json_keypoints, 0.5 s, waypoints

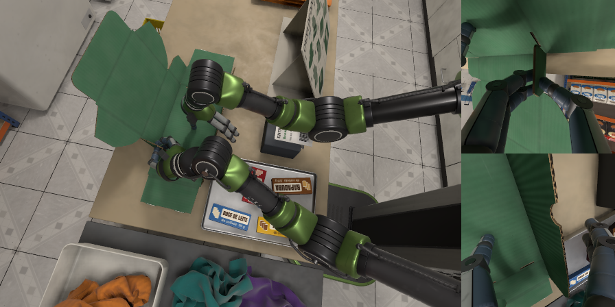R 684 -105 44, -36 6 -93, -92 15 36, 126, tips 0 -75 145, 12 74 147, -12 73 146. L 812 -1 74, 61 -46 -65, 48 86 -16, 0, tips 0 8 145, 12 -7 147, -12 -4 145. Base. Camera 590 201 727, 3 -34 -94, -97 -24 5
{"right": {"points": [726.9, -112.7, 156.1, 751.3, -116.2, 17.8, 616.9, -94.0, 70.7], "thumb": [0.0, -75.1, 145.2], "index": [11.5, 74.0, 146.6], "middle": [-11.5, 73.5, 146.3]}, "left": {"points": [739.1, 54.3, 151.7, 816.6, 8.1, 72.0, 807.0, -9.2, 75.2], "thumb": [0.0, 8.4, 144.9], "index": [11.5, -7.2, 146.9], "middle": [-11.5, -4.4, 145.1]}, "base": [0.0, 0.0, 0.000]}

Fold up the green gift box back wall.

{"right": {"points": [733.4, -116.5, 136.5, 747.9, -119.3, -3.2, 617.8, -96.7, 59.1], "thumb": [0.0, -92.0, 136.7], "index": [11.5, 73.9, 146.7], "middle": [-11.5, 73.8, 146.1]}, "left": {"points": [726.5, 54.0, 149.1, 799.8, 11.4, 63.5, 788.3, -4.9, 64.1], "thumb": [0.0, -16.9, 129.5], "index": [11.5, 16.5, 132.0], "middle": [-11.5, 10.8, 137.2]}, "base": [0.0, 0.1, 0.001]}
